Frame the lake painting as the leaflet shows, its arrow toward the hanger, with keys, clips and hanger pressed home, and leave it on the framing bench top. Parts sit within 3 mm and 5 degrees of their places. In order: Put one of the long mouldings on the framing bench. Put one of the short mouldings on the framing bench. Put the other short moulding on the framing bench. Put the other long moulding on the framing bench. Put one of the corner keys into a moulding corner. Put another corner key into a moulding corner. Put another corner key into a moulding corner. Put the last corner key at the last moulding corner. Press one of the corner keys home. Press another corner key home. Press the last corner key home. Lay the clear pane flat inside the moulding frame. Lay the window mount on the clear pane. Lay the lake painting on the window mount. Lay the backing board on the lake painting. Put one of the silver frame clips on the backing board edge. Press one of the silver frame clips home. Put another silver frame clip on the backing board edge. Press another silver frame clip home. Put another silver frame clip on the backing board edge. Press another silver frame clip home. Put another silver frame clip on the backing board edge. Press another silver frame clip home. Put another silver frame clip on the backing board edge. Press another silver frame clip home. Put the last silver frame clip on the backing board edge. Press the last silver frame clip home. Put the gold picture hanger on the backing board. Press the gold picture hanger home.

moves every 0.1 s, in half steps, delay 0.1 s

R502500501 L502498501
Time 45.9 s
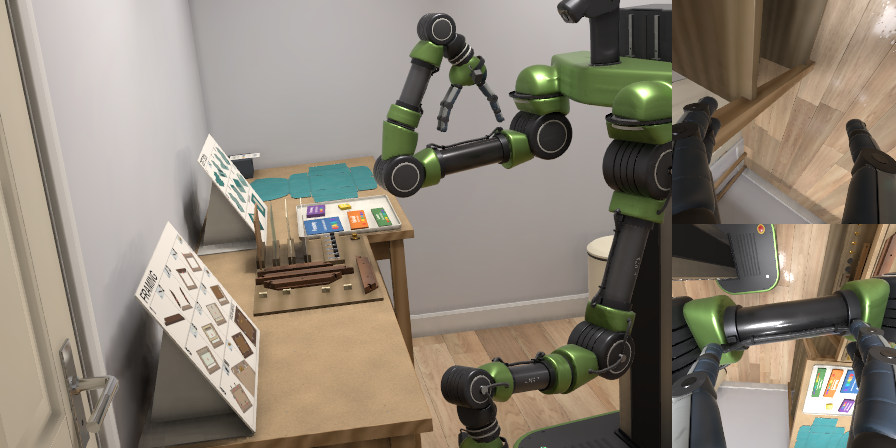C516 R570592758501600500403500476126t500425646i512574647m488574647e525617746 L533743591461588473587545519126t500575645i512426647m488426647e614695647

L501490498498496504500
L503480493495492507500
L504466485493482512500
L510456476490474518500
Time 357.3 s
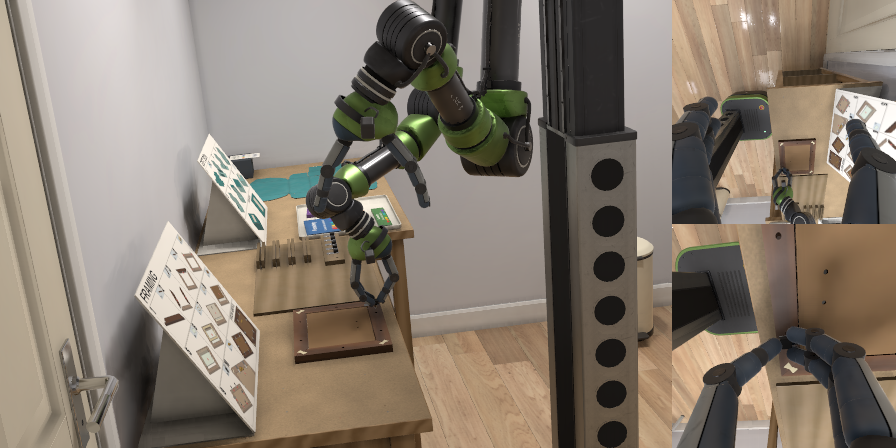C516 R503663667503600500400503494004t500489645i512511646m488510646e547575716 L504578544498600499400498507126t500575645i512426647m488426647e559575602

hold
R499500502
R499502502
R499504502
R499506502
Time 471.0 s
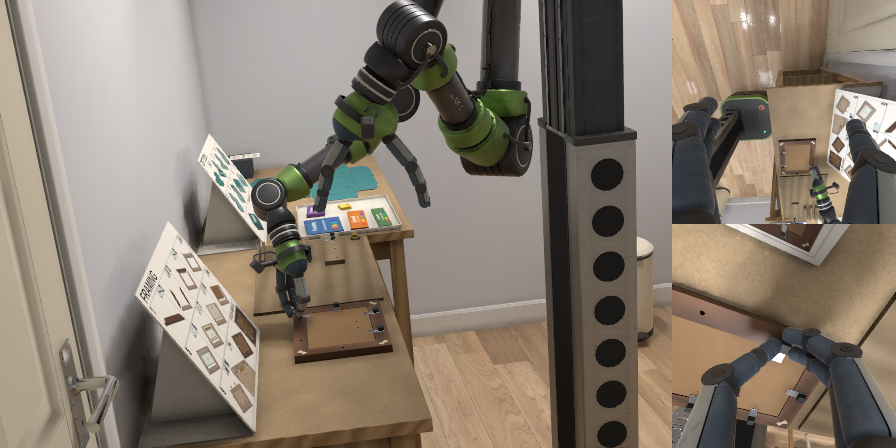C516 R461664664499600500451499587003t500489645i512507645m488511646e522566710 L504578544498600499400498507126t500575645i512426647m488426647e559575602

hold
R503498503
hold
hold
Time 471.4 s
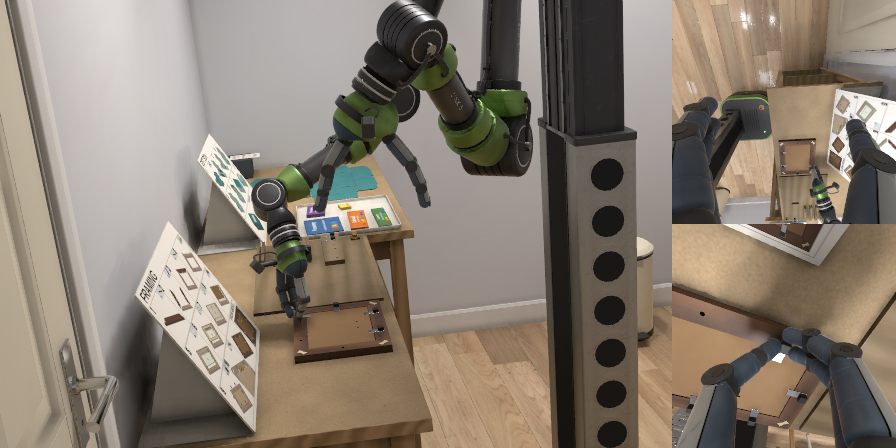C516 R461664664498600500451499587003t500489645i512507645m488511646e522566710 L504578544498600499400498507126t500575645i512426647m488426647e559575602

hold
hold
hold
R503500503
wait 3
R503500503
hold
R502502501
R502502501
hold
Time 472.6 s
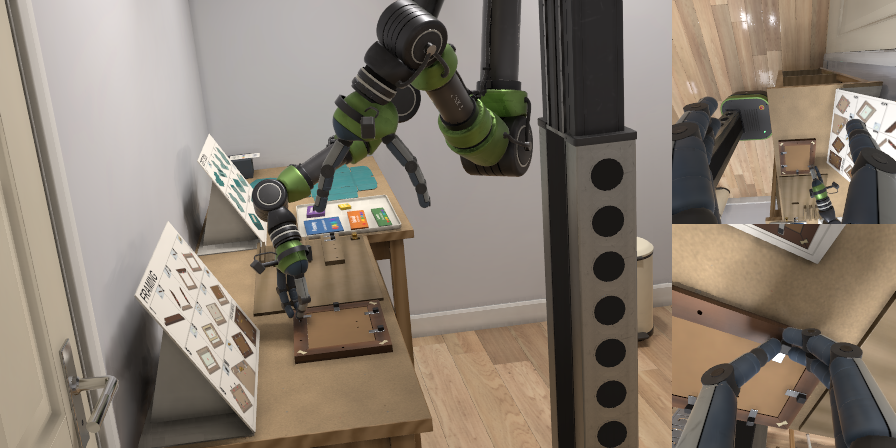C516 R461665664498600500452499587003t500489645i512507645m488511646e522566710 L504578544498600499400498507126t500575645i512426647m488426647e559575602

hold
R501502503
hold
R501504503
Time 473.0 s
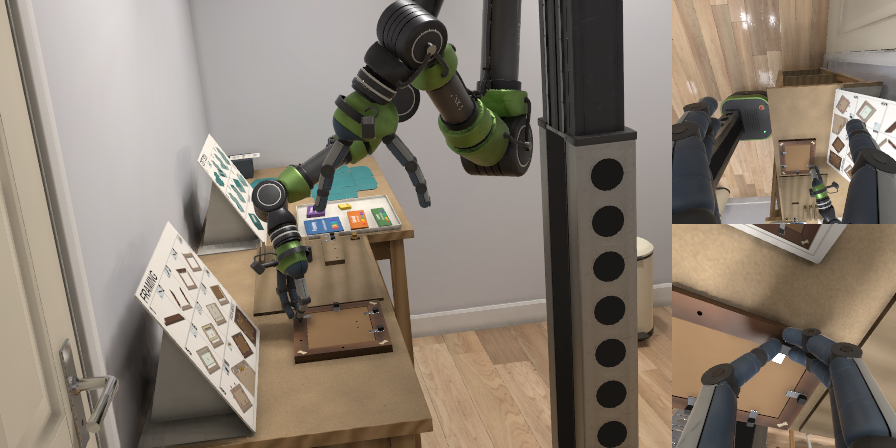C516 R461665664498600500451499587003t500489645i512507645m488511646e522566710 L504578544498600499400498507126t500575645i512426647m488426647e559575602

R504498502
hold
hold
R501498503
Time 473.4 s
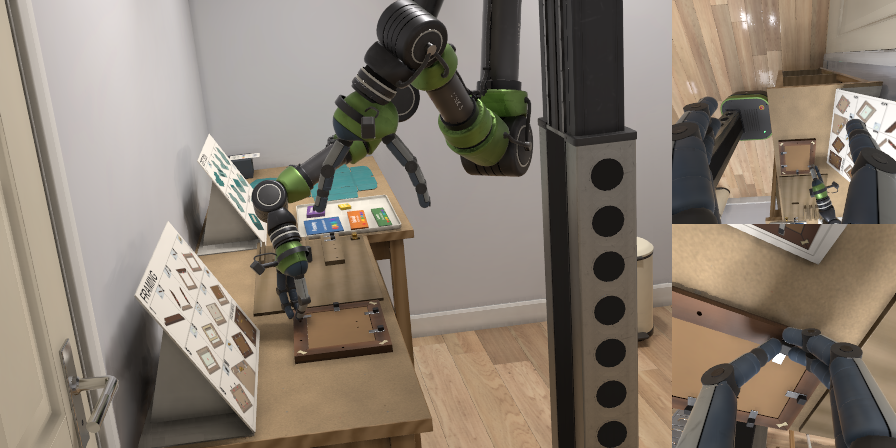C516 R461665664498600500451499587003t500489645i512507645m488511646e522566710 L504578544498600499400498507126t500575645i512426647m488426647e559575602

hold
hold
hold
hold
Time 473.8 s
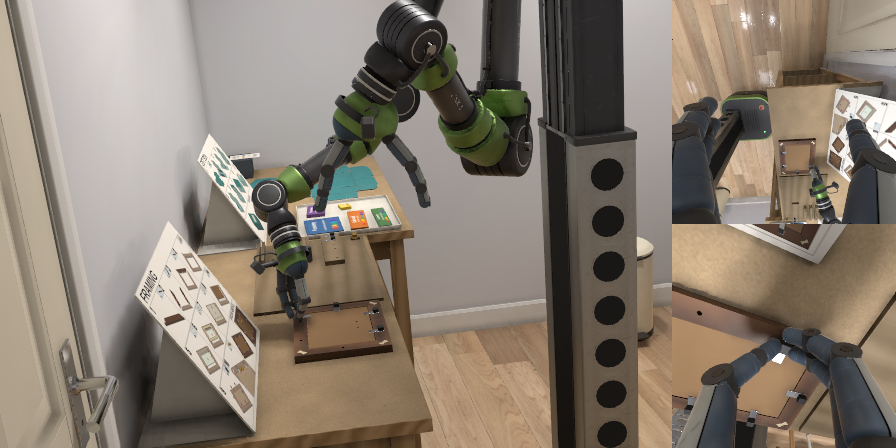C516 R461665664498600500451499587003t500489645i512507645m488511646e522566710 L504578544498600499400498507126t500575645i512426647m488426647e559575602

hold
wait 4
R501496503
R501494503
hold
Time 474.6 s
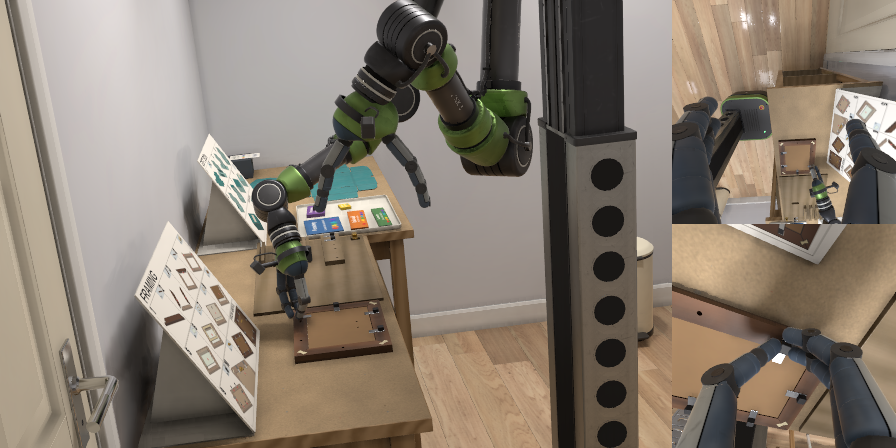C516 R461665664498600500451499587003t500489645i512507645m488511646e522566710 L504578544498600499400498507126t500575645i512426647m488426647e559575602

R502494501
R502494501500500504500
R502494501499500508500
R504498502
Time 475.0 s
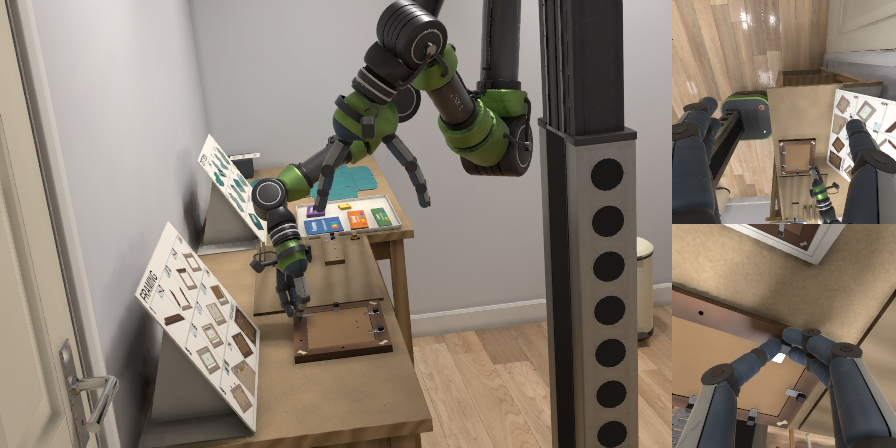C516 R461664664497600500451499587003t500489645i512507645m488511646e524567710 L504578544498600499400498507126t500575645i512426647m488426647e559575602

hold
R501502503
R501502503
hold
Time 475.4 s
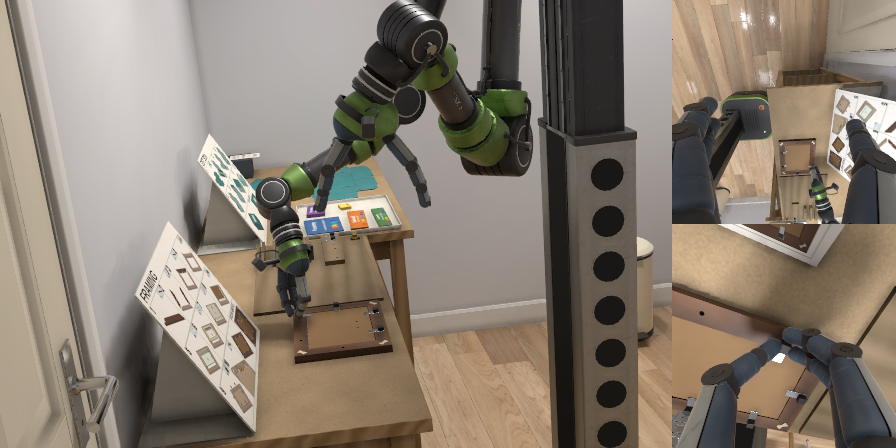C516 R461664664495600500452498587003t500489645i512507645m488511646e525568711 L504578544498600499400498507126t500575645i512426647m488426647e559575602

hold
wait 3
R504500502
hold
hold
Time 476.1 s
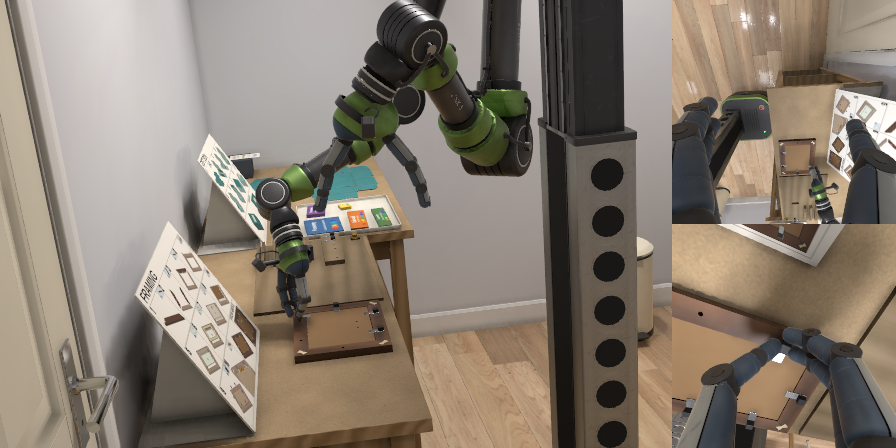C516 R461664664495600500452498587003t500489645i512507645m488511646e525568711 L504578544498600499400498507126t500575645i512426647m488426647e559575602

hold
R501500503
hold
R501502503
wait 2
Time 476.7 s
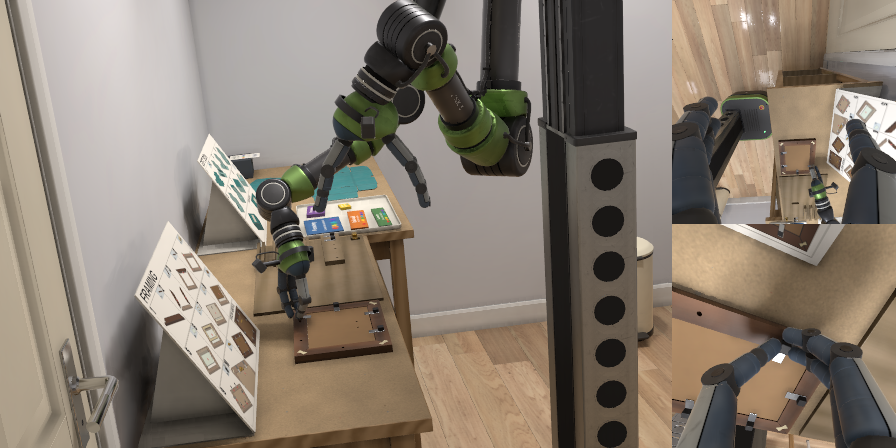C516 R461665664495600500452498587003t500489645i512507645m488511646e525568711 L504578544498600499400498507126t500575645i512426647m488426647e559575602

R502500501
R502502501
Rm500494498
R501502503
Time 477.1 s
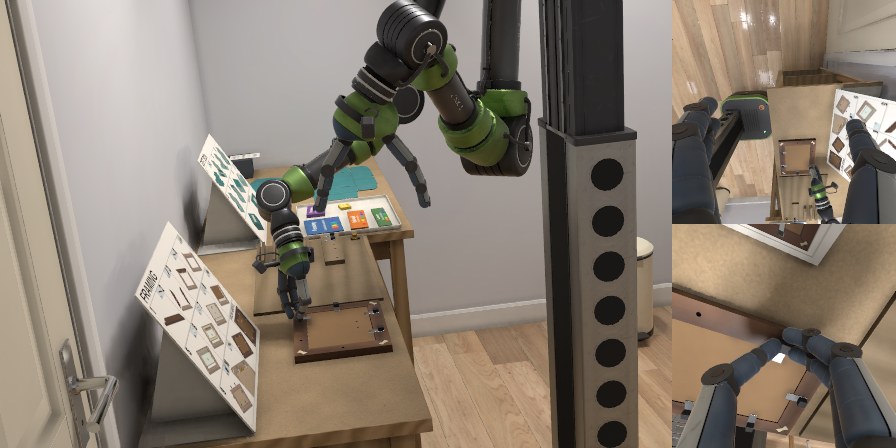C516 R461666664495600500452498587003t500489645i512507645m488511646e524567710 L504578544498600499400498507126t500575645i512426647m488426647e559575602

hold
R501502503
hold
R503504503
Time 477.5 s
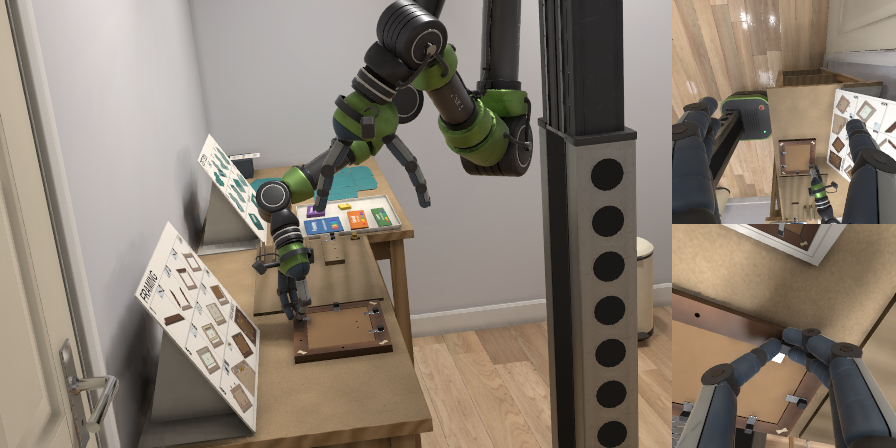C516 R461666664495600500452498587003t500489645i512507645m488511646e524567710 L504578544498600499400498507126t500575645i512426647m488426647e559575602

hold
R503504503
R502502501
R502502501
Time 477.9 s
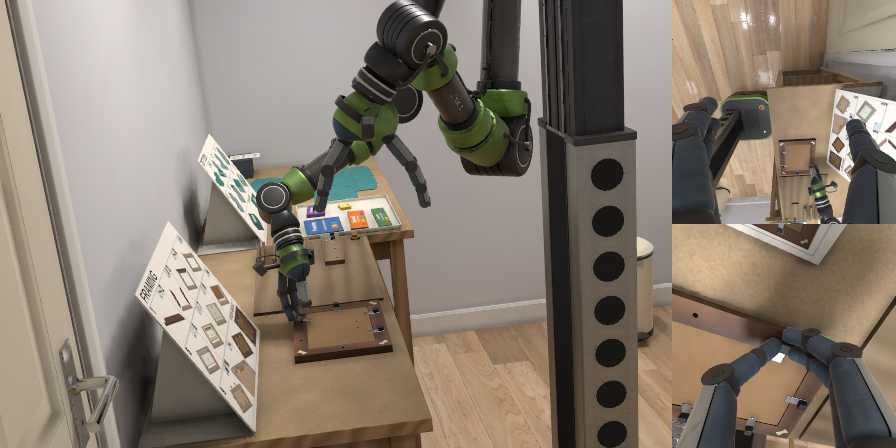C516 R461667664495600500452498587003t500489645i512507645m488511646e523567710 L504578544498600499400498507126t500575645i512426647m488426647e559575602

hold
hold
hold
hold
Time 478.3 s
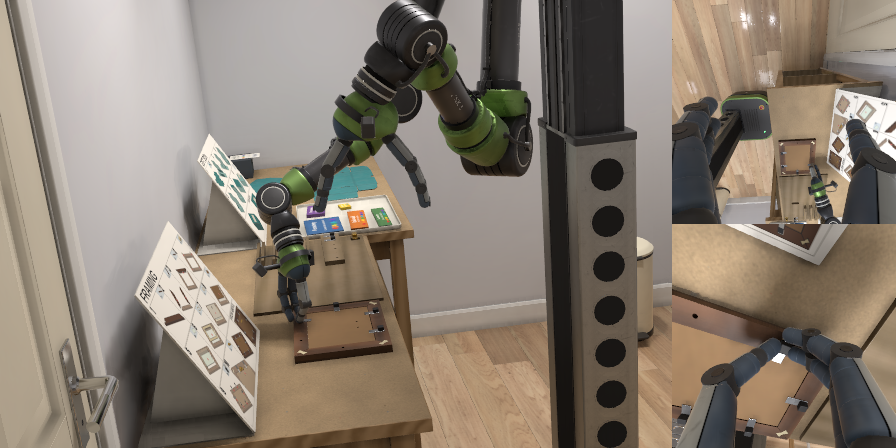C516 R461667664495600500452498587003t500489645i512507645m488511646e523567710 L504578544498600499400498507126t500575645i512426647m488426647e559575602

Rt500502499m500496498
Rt500501500m500499500
Rt500499500i500501500m500501500
Rt500499500i500502500m500501500
Rt500499500
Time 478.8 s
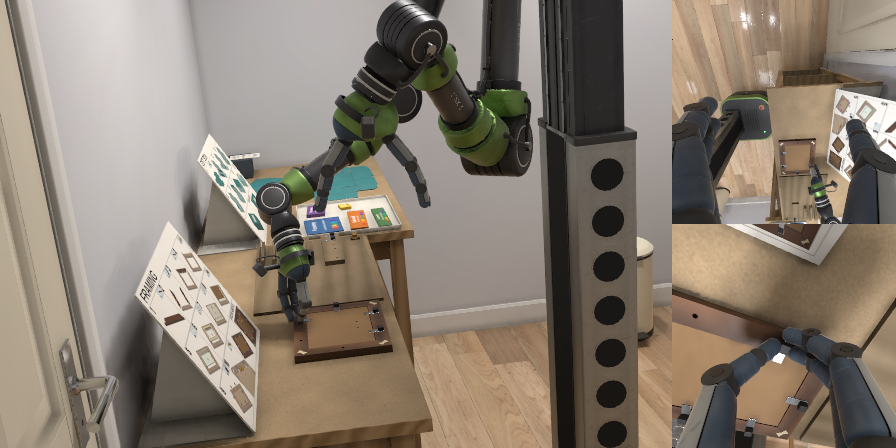C516 R461667664495600500452498587004t500488645i512507645m488512646e523567710 L504578544498600499400498507126t500575645i512426647m488426647e559575602

Ri500501500
hold
hold
Rt500498500i500502500m500502500
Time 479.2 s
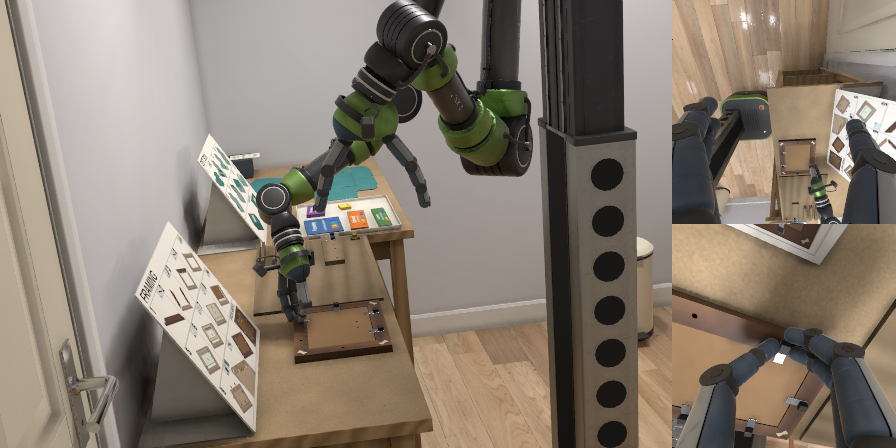C516 R461667664495600500452498587006t500487645i512509645m488512646e523567710 L504578544498600499400498507126t500575645i512426647m488426647e559575602

Rt500497500m500503500
Rt500498500m500502500
Ri500503501
Ri500504501
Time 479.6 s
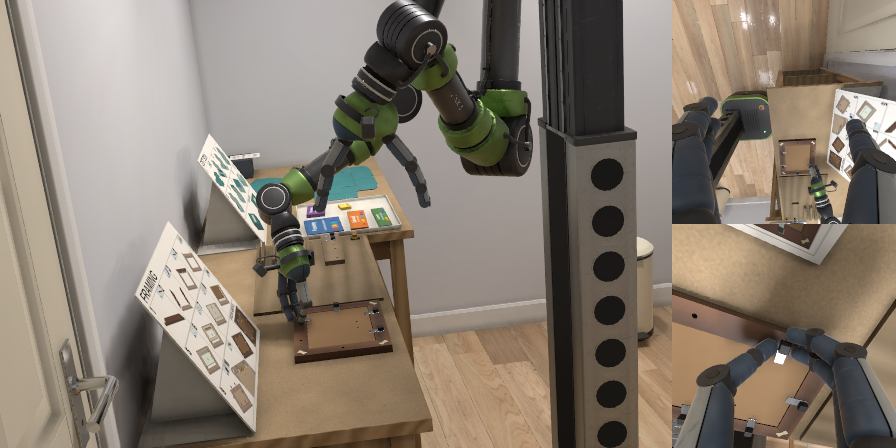C516 R461667664495600500452498587011t500485645i512511645m488514646e523567710 L504578544498600499400498507126t500575645i512426647m488426647e559575602

Rt500499500
hold
Rm500501500
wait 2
R501496503
R501492503
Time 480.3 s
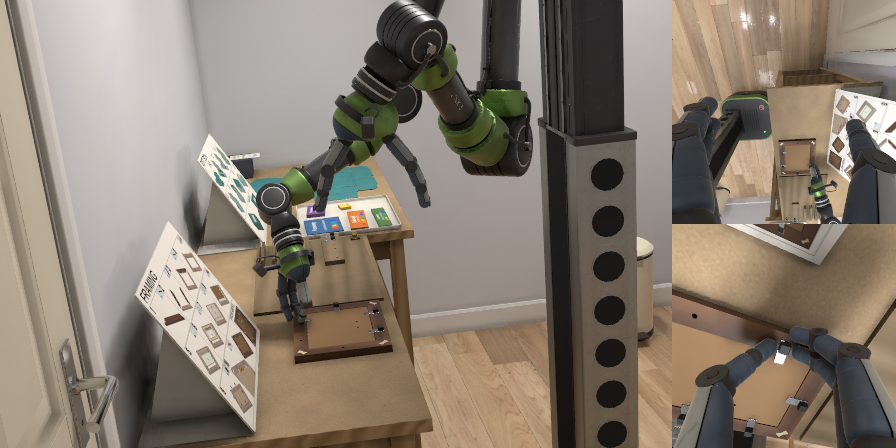C516 R461667664495600500452498587014t500484645i512514646m488515646e523567710 L504578544498600499400498507126t500575645i512426647m488426647e559575602

R501486503
R504482502
R503480503
R503480503
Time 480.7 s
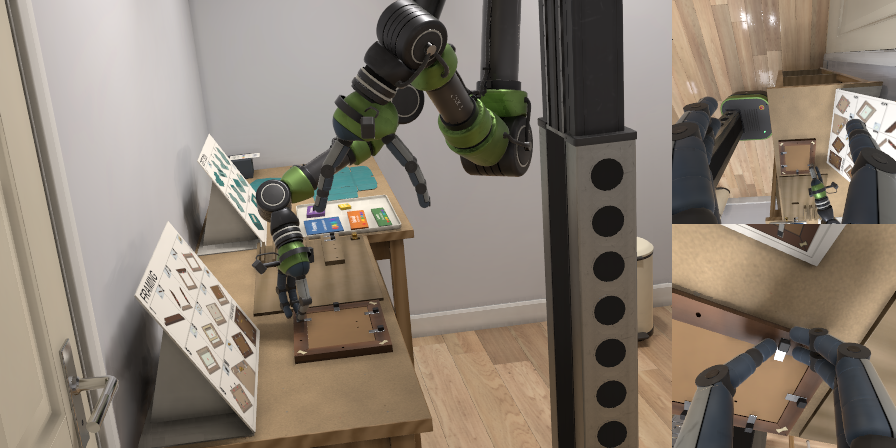C516 R461665664495600500452498587014t500484645i512514646m488515646e525568711 L504578544498600499400498507126t500575645i512426647m488426647e559575602

R501484509
R499490513
R498496519
R496498520
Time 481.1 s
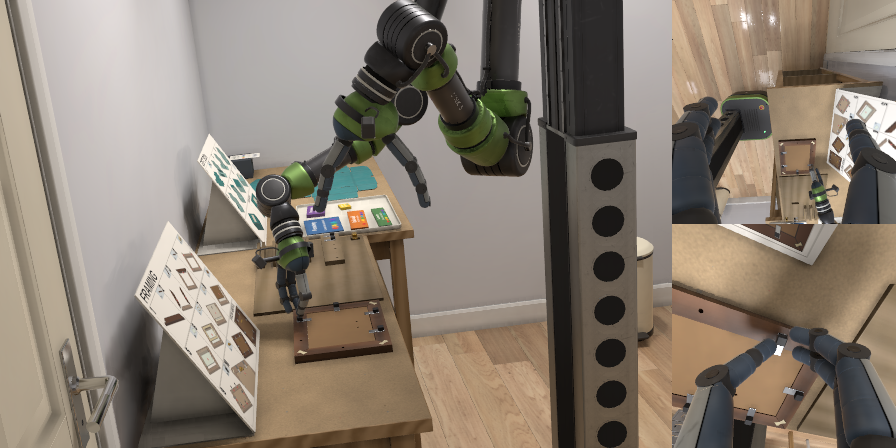C516 R461663666495600500451498587014t500484645i512514646m488515646e526569712 L504578544498600499400498507126t500575645i512426647m488426647e559575602

R498500519
R500500515
R502500512
R501500509
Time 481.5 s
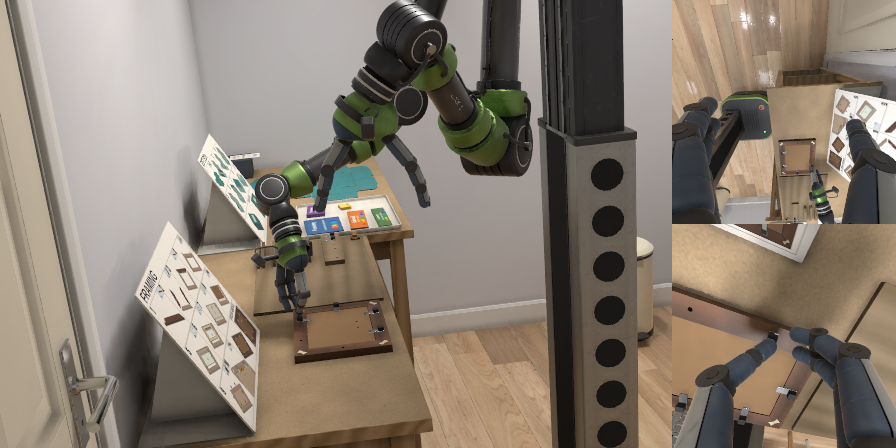C516 R460663668495600500452498587014t500484645i512514646m488515646e527569713 L504578544498600499400498507126t500575645i512426647m488426647e559575602

hold
hold
R501500503
hold
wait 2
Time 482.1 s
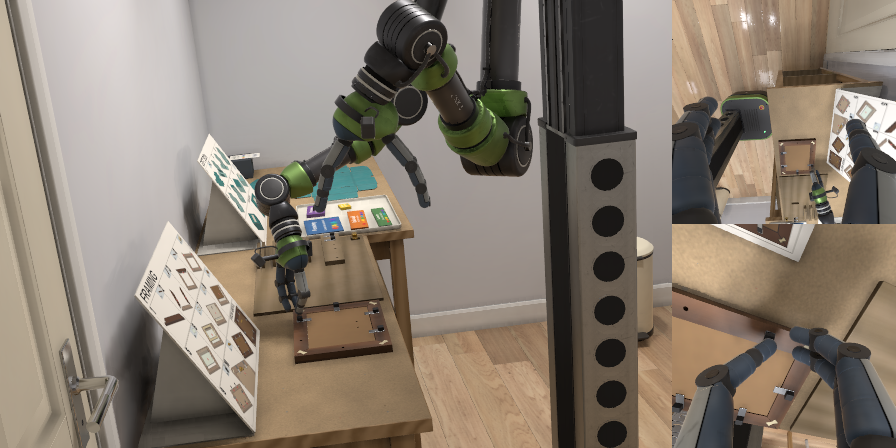C516 R460663669495600500452498587014t500484645i512514646m488515646e526569713 L504578544498600499400498507126t500575645i512426647m488426647e559575602

hold
R502500501
R502502501
R502504501
R501504503
R501504503
